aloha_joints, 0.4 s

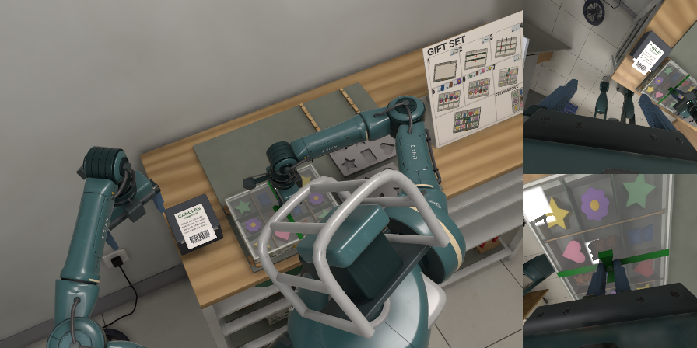R joints 88 50 -96 114 -94 83 -6, 412 -197 922, 0 0 -100, 94 -34 0, 15. L joints 116 32 -88 82 -70 108 -126, 477 159 1189, 0 0 -100, 0 -100 0, 110. Torso joints 402. Base. Camera -156 323 2147, 46 -36 -81, -69 -72 -7
[2.022, 0.559, -1.535, 1.437, -1.214, 1.885, -2.197, 1.00, 1.531, 0.879, -1.680, 1.983, -1.648, 1.453, -0.111, 0.14, 0.402, 0.000, 0.000, 0.000]

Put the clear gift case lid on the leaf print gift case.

[2.023, 0.559, -1.535, 1.438, -1.214, 1.886, -2.197, 1.00, 1.530, 0.880, -1.681, 1.983, -1.650, 1.453, -0.111, 0.26, 0.402, 0.000, 0.000, 0.000]
